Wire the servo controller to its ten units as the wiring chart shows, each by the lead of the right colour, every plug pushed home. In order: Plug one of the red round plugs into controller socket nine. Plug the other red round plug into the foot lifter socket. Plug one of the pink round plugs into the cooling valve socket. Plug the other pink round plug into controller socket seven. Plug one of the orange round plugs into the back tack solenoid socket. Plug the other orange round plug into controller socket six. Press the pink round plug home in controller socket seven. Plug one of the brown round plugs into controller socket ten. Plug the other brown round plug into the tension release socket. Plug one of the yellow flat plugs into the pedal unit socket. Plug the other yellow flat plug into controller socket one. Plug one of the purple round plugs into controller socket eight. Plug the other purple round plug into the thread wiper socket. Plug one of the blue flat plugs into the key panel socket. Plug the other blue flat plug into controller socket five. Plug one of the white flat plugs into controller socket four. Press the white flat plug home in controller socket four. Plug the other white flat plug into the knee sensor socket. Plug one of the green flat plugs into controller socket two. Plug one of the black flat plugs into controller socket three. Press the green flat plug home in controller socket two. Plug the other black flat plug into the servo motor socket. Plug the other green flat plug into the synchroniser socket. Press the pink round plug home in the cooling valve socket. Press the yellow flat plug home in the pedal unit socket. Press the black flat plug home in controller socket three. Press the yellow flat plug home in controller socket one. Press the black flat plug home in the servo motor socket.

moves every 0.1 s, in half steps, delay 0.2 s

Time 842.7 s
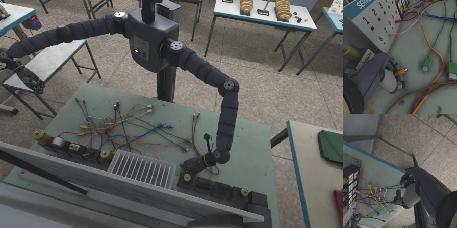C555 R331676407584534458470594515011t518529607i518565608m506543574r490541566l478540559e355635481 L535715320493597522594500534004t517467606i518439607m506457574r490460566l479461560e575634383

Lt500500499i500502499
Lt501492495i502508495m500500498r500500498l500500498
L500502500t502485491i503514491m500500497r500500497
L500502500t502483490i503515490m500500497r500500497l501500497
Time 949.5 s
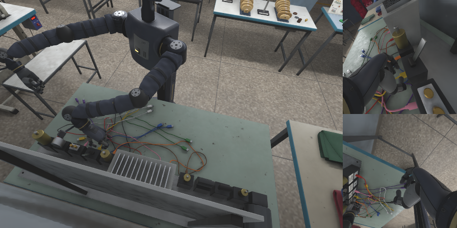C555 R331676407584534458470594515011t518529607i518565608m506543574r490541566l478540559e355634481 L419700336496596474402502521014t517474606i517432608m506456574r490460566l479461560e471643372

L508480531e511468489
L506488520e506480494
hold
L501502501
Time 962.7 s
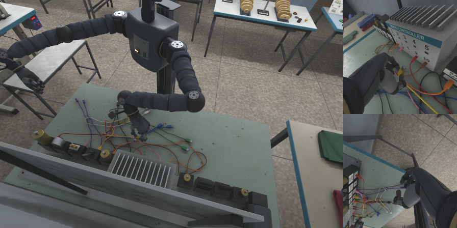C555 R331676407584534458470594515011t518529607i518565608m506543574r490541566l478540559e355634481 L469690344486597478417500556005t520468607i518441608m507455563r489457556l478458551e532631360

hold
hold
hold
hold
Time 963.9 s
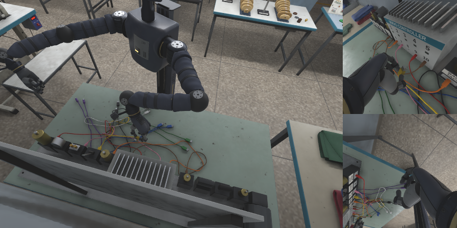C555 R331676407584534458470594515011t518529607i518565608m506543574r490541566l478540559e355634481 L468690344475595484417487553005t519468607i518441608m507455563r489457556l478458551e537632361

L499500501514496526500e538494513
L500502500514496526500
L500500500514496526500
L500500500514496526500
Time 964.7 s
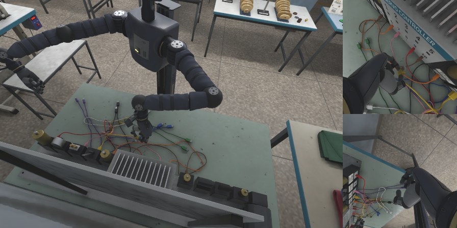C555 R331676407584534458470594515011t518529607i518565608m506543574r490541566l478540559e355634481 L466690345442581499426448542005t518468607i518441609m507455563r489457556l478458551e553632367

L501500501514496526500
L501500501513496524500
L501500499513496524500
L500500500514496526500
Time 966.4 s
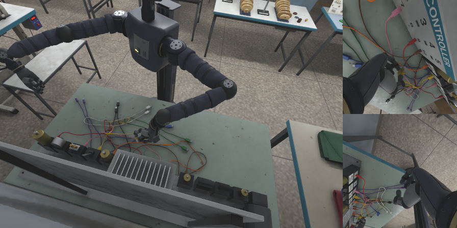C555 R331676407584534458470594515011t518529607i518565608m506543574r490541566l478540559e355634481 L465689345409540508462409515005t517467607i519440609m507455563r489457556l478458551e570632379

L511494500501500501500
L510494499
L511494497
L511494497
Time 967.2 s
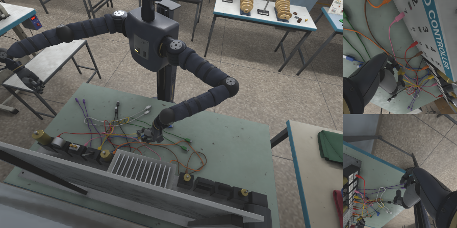C555 R331676407584534458470594515011t518529607i518565608m506543574r490541566l478540559e355634481 L470687345408539509462409515004t517467607i519440609m507455563r489457556l478458551e573631382

L511496497
L513494499
L514494497
L514494497
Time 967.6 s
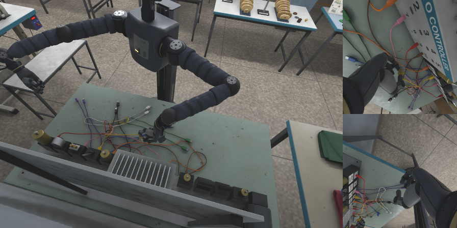C555 R331676407584534458470594515011t518529607i518565608m506543574r490541566l478540559e355634481 L472686344408539508462409515004t517467607i518440609m507455563r489457556l478458551e575630383

L516494499
L516494499
L513494499500502500500
L513494499
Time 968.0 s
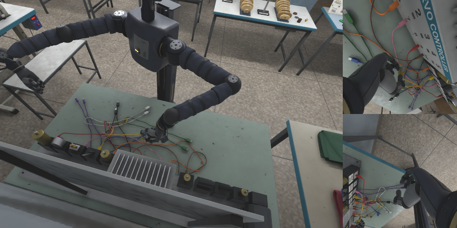C555 R331676407584534458470594515011t518529607i518565608m506543574r490541566l478540559e355634481 L474685344408539508462409515004t517467607i518440609m507455563r489457556l478458551e576630385

L513494499
L513494499
L513496499
L513496499
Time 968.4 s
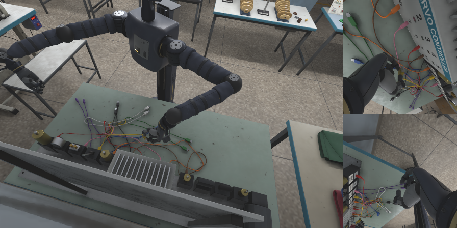C555 R331676407584534458470594515011t518529607i518565608m506543574r490541566l478540559e355634481 L476684343408539509462409515004t517467607i519440609m507455563r489457556l478458551e577629386

L513494499
L514494497
L514494497
L511496500
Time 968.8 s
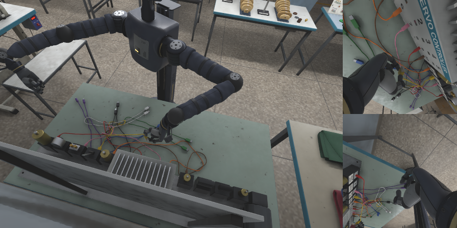C555 R331676407584534458470594515011t518529607i518565608m506543574r490541566l478540559e355634481 L478683343408539509462409515004t517467607i518440609m507455563r489457556l478458551e579629388

hold
hold
hold
hold
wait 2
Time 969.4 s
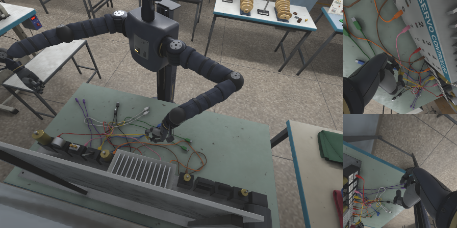C555 R331676407584534458470594515011t518529607i518565608m506543574r490541566l478540559e355634481 L479682343408539509462409515004t517467607i518440609m507455563r489457556l478458551e579629388

Lt504480487
hold
hold
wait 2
L503498500
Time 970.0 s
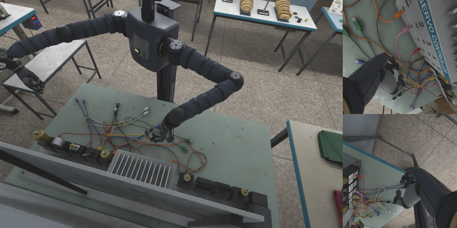C555 R331676407584534458470594515011t518529607i518565608m506543574r490541566l478540559e355634481 L480682343408539509462409515004t518467607i519440609m507455563r489457556l478458551e579629388

hold
hold
hold
hold
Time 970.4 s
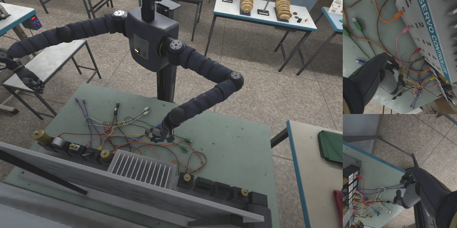C555 R331676407584534458470594515011t518529607i518565608m506543574r490541566l478540559e355634481 L480682343408539509462409515004t518467607i519440609m507455563r489457556l478458551e579629389

hold
hold
hold
hold
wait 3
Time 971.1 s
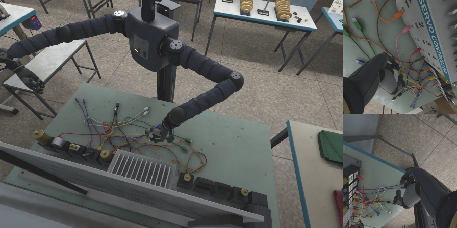C555 R331676407584534458470594515011t518529607i518565608m506543574r490541566l478540559e355634481 L480682343408539509462409515005t518467607i518440609m507455563r489457556l478458551e579629389

hold
hold
hold
hold
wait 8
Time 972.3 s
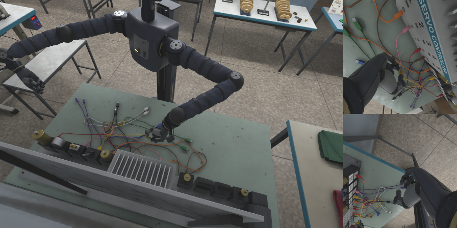C555 R331676407584534458470594515011t518529607i518565608m506543574r490541566l478540559e355634481 L480682343408539509462409515005t519467607i518440609m507455563r489457556l478458551e579629389

hold
hold
hold
hold
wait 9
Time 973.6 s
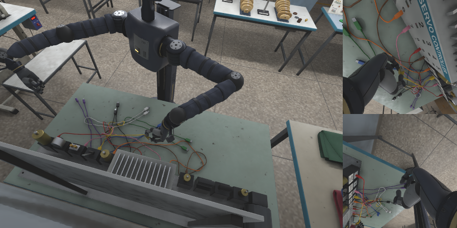C555 R331676407584534458470594515011t518529607i518565608m506543574r490541566l478540559e355634481 L480682343408539509462409515005t519467607i518440609m507455563r489457556l478458551e579629389

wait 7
L504498499
L509496497
L513494496
L513494499
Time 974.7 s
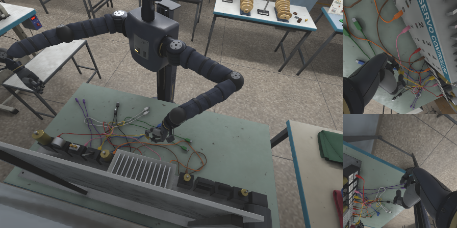C555 R331676407584534458470594515011t518529607i518565608m506543574r490541566l478540559e355634481 L480682343408539509462409515005t519467607i518440609m507455563r489457556l478458551e579629389

L514494500
L516494499
L516494499
L514494497
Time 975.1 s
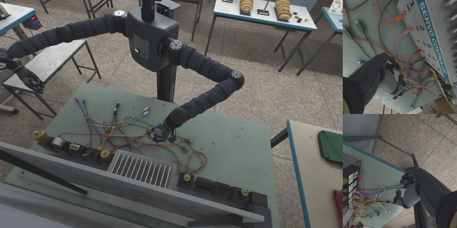C555 R331676407584534458470594515011t518529607i518565608m506543574r490541566l478540559e355634481 L482681343408539509462409515004t519467607i518440609m507455563r489457556l478458551e581628390

L514494497
L516494499
L516494499
L514494497
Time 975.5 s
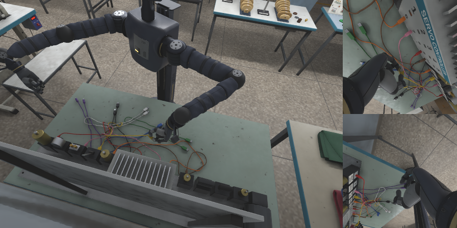C555 R331676407584534458470594515011t518529607i518565608m506543574r490541566l478540559e355634481 L485680342408539509462409515004t519467607i518440609m507455563r489457556l478458551e582628392

L513494499
L513494499
L513494499
L513494499
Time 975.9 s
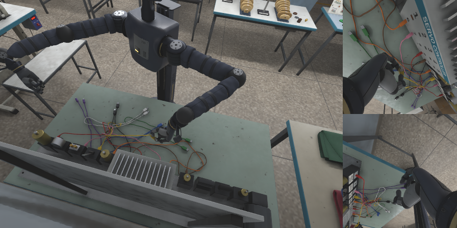C555 R331676407584534458470594515011t518529607i518565608m506543574r490541566l478540559e355634481 L487679342408539509462409515004t519467607i518440609m507455563r489457556l478458551e583627393

L514494497
L514494497
L514496497
L514496497e507506507
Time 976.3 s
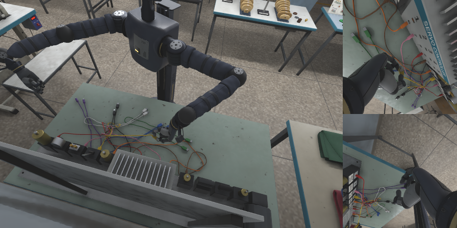C555 R331676407584534458470594515011t518529607i518565608m506543574r490541566l478540559e355634481 L489678341408539509462409515004t519467607i518440609m507455563r489457556l478458551e584627394

L516496499
L516494499
L514494500
L513494499
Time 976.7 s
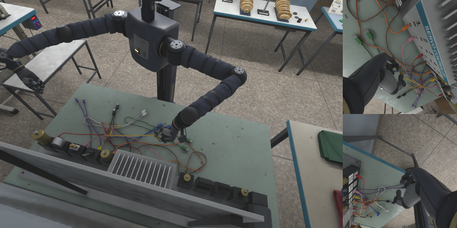C555 R331676407584534458470594515011t518529607i518565608m506543574r490541566l478540559e355634481 L492677341408539509462409515004t519467607i518440609m507455563r489457556l478458551e585628396

L513494499
L513494499
L513494499
L513494499
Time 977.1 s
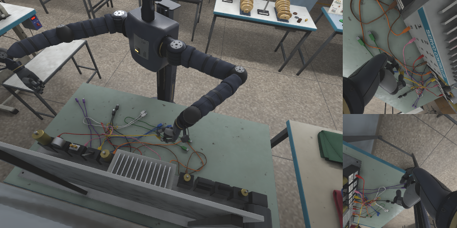C555 R331676407584534458470594515011t518529607i518565608m506543574r490541566l478540559e355634481 L494676341408539509462409515004t519467607i518440609m507455563r489457556l478458551e585628397

L514494497
L514494497
L514494497t501480487
L514494497
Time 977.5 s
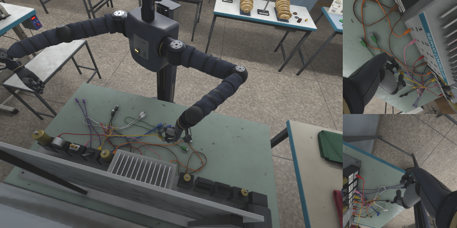C555 R330676407584534458470594515011t518529607i518565608m506543574r490541566l478540559e355634481 L496675340408539509462409515004t519467607i518440609m507455563r489457556l478458551e586627398

L514494497
L514494497
L516494499
L516494499
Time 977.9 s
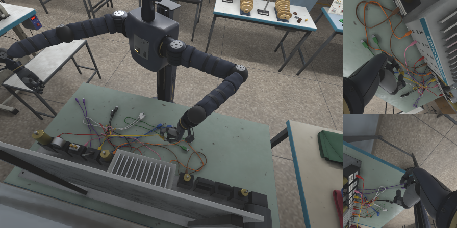C555 R331676407584534458470594515011t518529607i518565608m506543574r490541566l478540559e355634481 L498674340408539509462409515005t519467607i518440609m507455563r489457556l478458551e587627400

L516494499
L516494499
L514494497
L514494497
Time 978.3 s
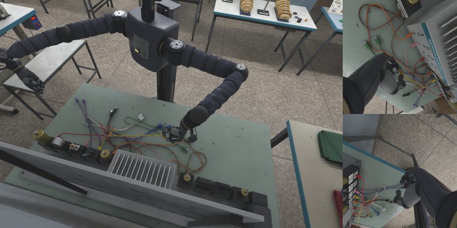C555 R331676407584534458470594515011t518529607i518565608m506543574r490541566l478540559e355634481 L501673340408539509462409515005t519467607i518440609m507455563r489457556l478458551e588627401

L514494497
L514494497
L514494497
L514494497
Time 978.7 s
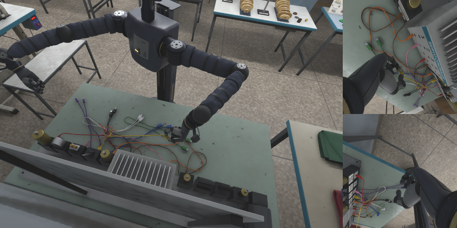C555 R331676407584534458470594515011t518529607i518565608m506543574r490541566l478540559e355634481 L503672339408539509462409515005t519467607i518440609m507455563r489457556l478458551e588627402

L516494499
L516494499
L516494499
L516494499
